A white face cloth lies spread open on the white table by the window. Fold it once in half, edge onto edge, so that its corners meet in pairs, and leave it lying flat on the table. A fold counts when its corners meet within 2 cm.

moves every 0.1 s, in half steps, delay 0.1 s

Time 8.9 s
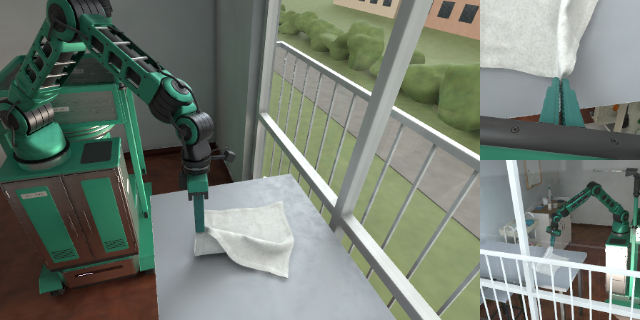C535 R480648385504597476514476404004e400530449

R482502582471500496500
R482514580471502498500
R484526577471502498500
R485536571473502498500
R486546565477500497500
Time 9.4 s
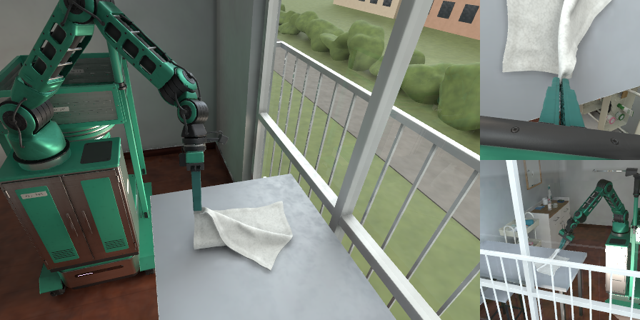C535 R475652405507588453513452413004e398524473

R490552550483500497500
R491554536490500498500
R494548523494500499500
R496542515
R499530508
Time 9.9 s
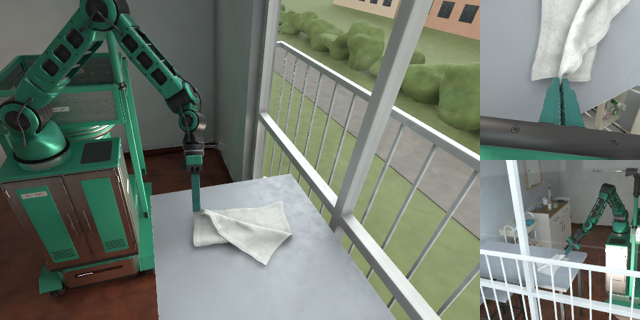C535 R473665415508582443512443419004e404530484

R499516504
hold
hold
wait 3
R502498500
hold
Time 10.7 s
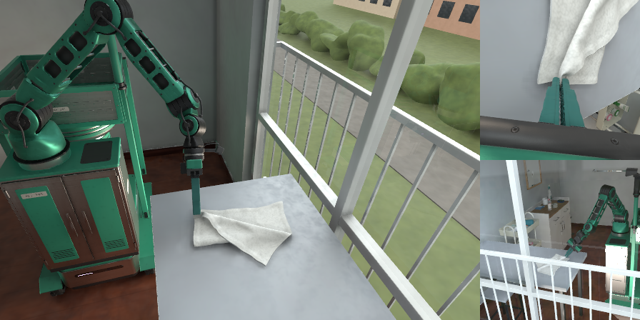C535 R473669416508582443512443419004e406533484

hold
hold
R498498500500500500511
hold
hold
hold
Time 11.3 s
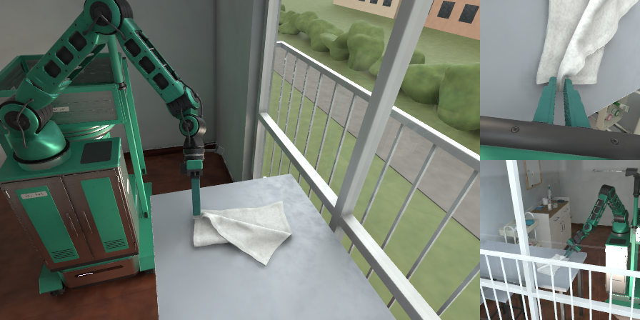C535 R473668415508582444512443419015e406533484

R500496500498500500509
R501490496
R502482498
R499476504
R500466516
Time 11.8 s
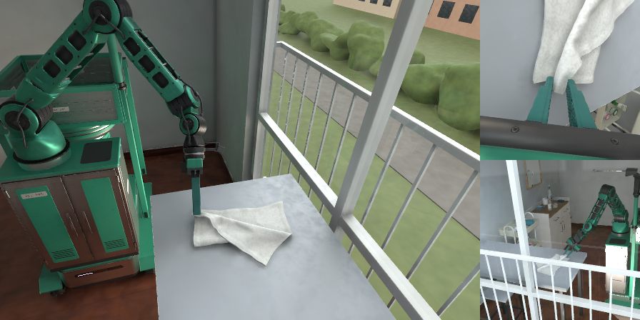C535 R473666415508582443512442419024e406532484

R503450522
R522440513506504497504
R547438489515508490500
R567450461520510485506
R577464448524512482500
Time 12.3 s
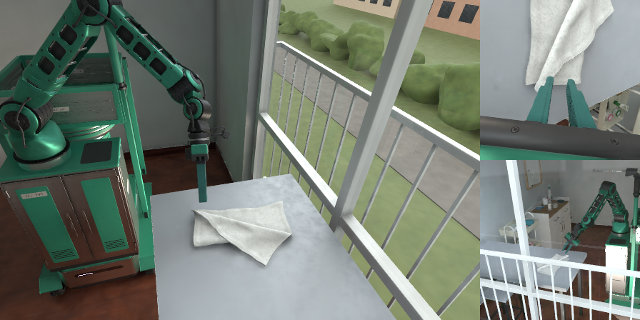C535 R480653415510585448506448415024e400527482

R584480440527514482500
R585488434529514479500
R585496434529514477500
R585504434527514478500
R585510434527512480500
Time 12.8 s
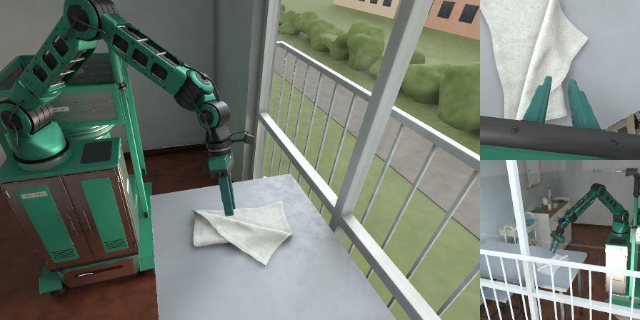C535 R503649398520593468487470405030e404531461

R581516435525512480500
R579524435523512480500
R576534442522510482500
R563540450518508485500
R541546467512506488500
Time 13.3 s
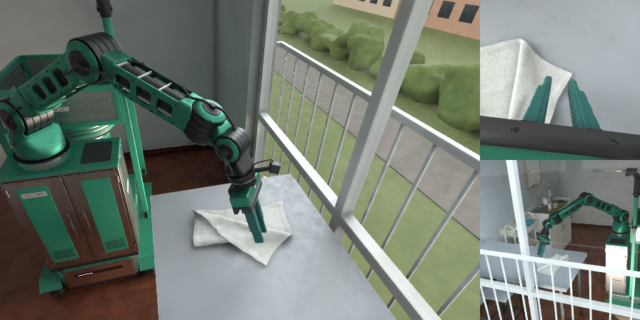C535 R524655381532594485474494404030e412550437

R524538482507504491500
R510518496
hold
R498500502
hold
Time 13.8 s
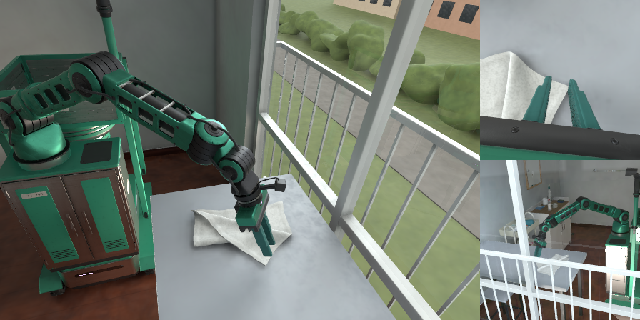C535 R528661378536593488471499404030e414560429

hold
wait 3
R499508504502500500500
R501524506
R501536504
R501538506500498500500
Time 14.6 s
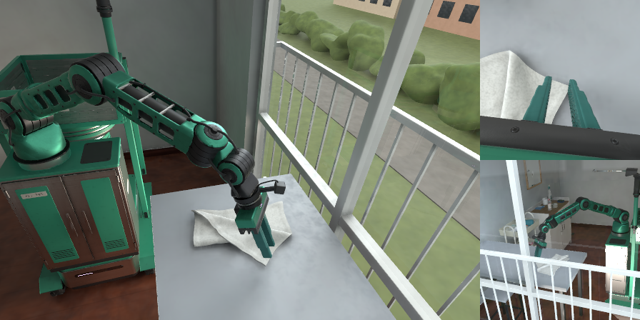C535 R528664378536593489471500404030e415561429

R498534502
R498526502
R498518502
R498510502
hold
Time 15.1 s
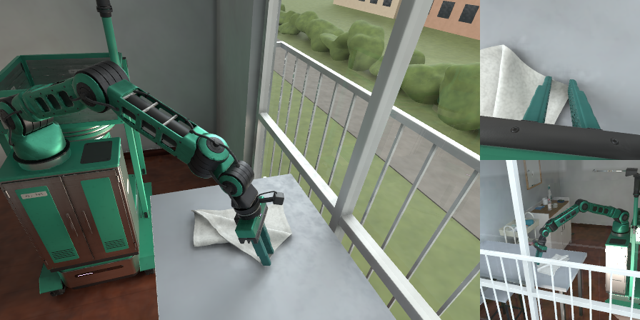C535 R529672378536593490472500404030e416565428

hold
R499508506500500502490
R502508510500500502490
R502506514500500500490
R500506514
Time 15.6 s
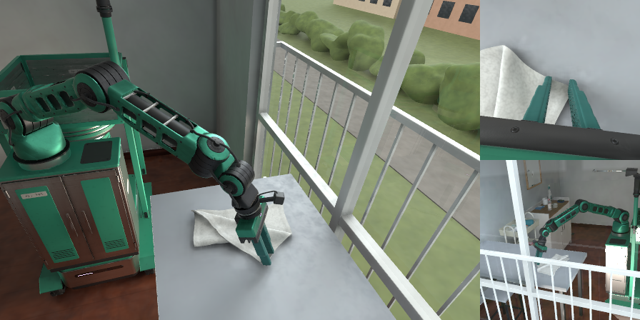C535 R529672379536593490472500404030e417565428

R500506514500500500490
R500506512500500502490
R502506512500500502492
R500506510500500500495
R500506510
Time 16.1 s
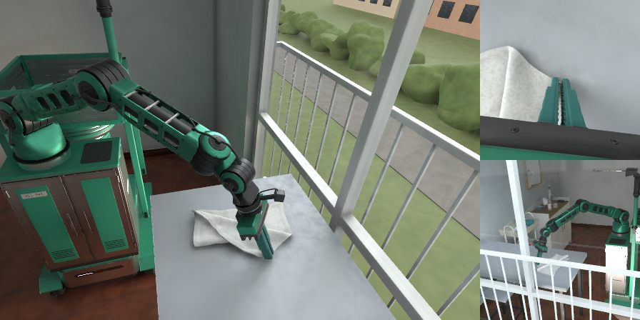C535 R530672381536593489472500404004e417565429

hold
R499504508502500502500
hold
R499506504500500500490
hold
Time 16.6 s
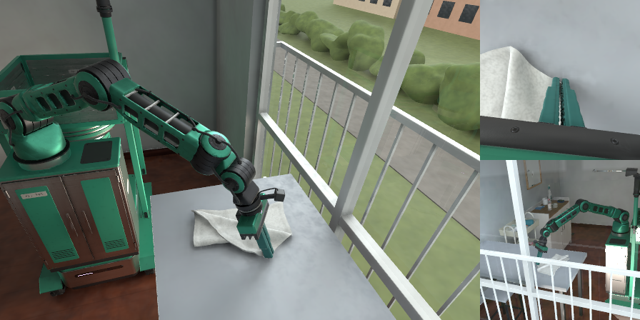C535 R530672381536593490471500404004e417564429

hold
hold
R500484510
R499468520
R503448530
R503440534
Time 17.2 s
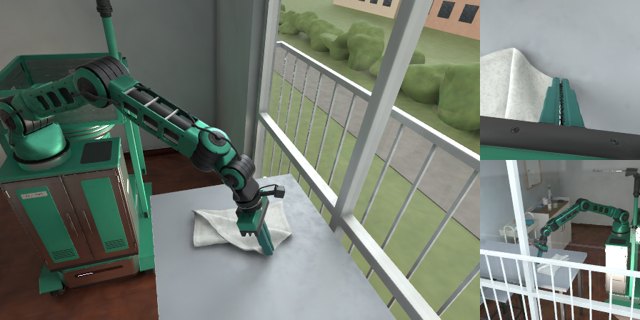C535 R530668383536593490471500404004e416562430

R504426540496500503500
R503424546492498503500
R506422554486498504500
R507428558483500507500
R510440567477500508500
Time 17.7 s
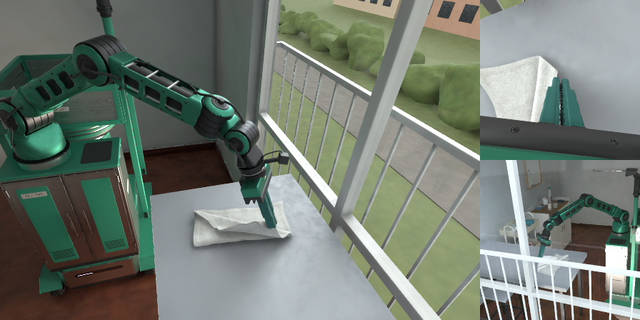C535 R531650393535593485472495404004e414551441

R509454573471500509500
R512472579465498510500
R515490581463498512500
R514512579463500510500
R514530575465500510500
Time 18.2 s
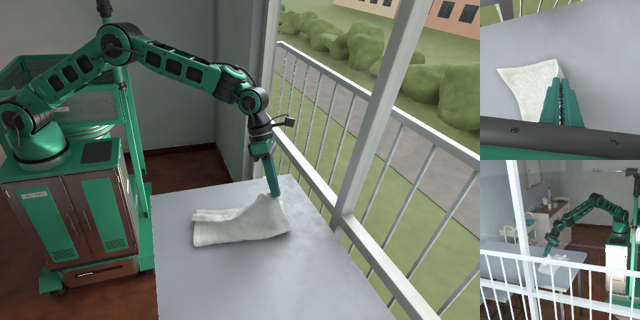C535 R534640413528588463475469408003e419549469

R515548571469498509500
R516560562475500506500
R516566550480500503500
R514568538486500504500
R512562524492500501500
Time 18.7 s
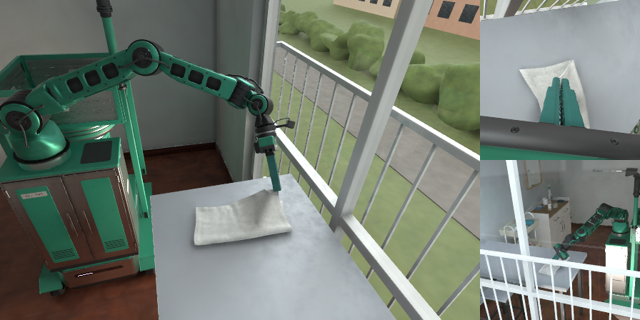C535 R539653430523578442478446418003e427567492

R511554517496498501500
R509542509
R507530503
R502516502
hold
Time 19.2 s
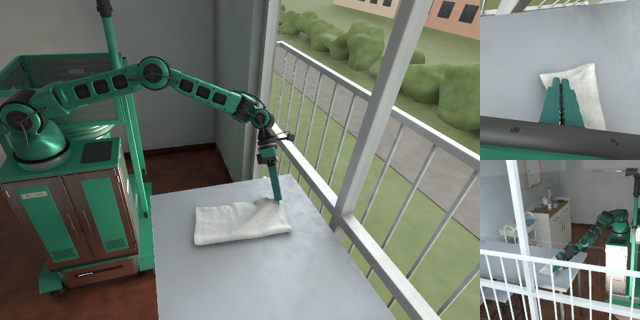C535 R541667433522576440479443420003e431580495

hold
hold
R498498500500500500512
hold
hold
hold
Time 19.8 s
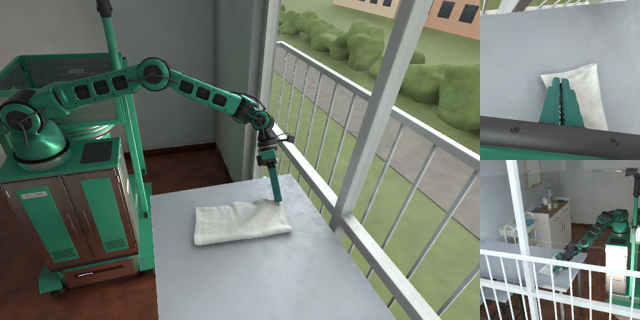C535 R542667433523577440479443420012e431580495

R498494500498500500509
R497490494
R497488496508500497504
R498490502523502492500
R502492512535500490504
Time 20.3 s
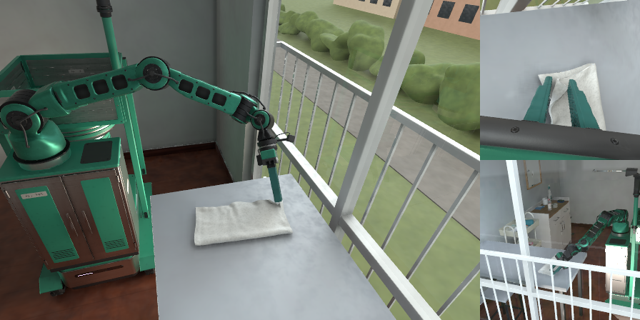C535 R541666432523577441479445419028e431578494

R505502517539500490500
R503506522539500490500
R504510526541500490500
R506510525539498490500
R506512525537498490500
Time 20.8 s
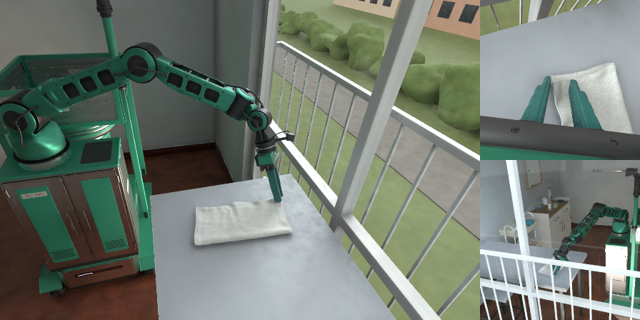C535 R542667436531590469474476406032e427563475

R506510527531498491503
R504508524521500495500
R504506524512500496500
R502506516
R502488512
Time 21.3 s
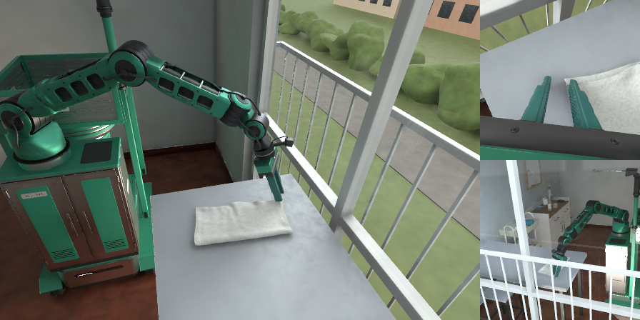C535 R544670442537593490474500403035e425561462

R497464509
R491434507500500500523
R479416505
R465406508500500500540
R449408508500500500540
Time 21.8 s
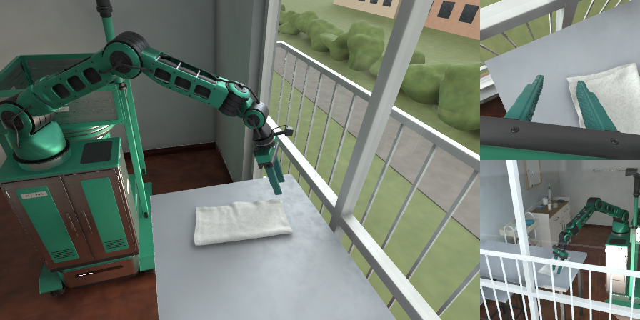C535 R542659444537592490474500403058e421553463

R436424508500500502540
R433440510
R449466510
R475484506
hold
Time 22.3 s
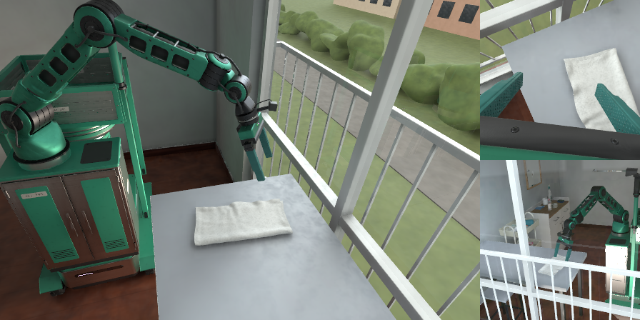C535 R528641446537592490474500403128e407534464

hold
hold
hold
hold
hold
